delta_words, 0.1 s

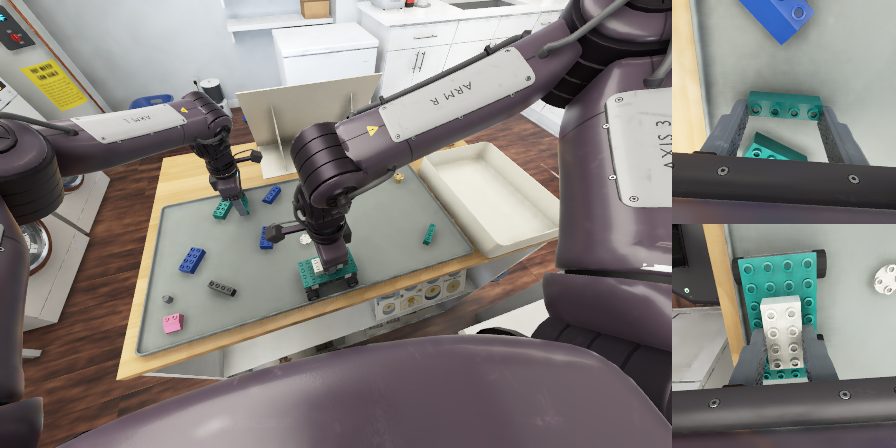R -18 450 224, 0 100 0, -34 0 94, 30. L -283 511 446, 0 100 0, 30 0 -95, 62. Base. Head -12 54. Camera 539, 0 81 58, 100 0 0

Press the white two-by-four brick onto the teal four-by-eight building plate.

R down 6 close 30 L down 1 tipaway 0 close 10 B500500500
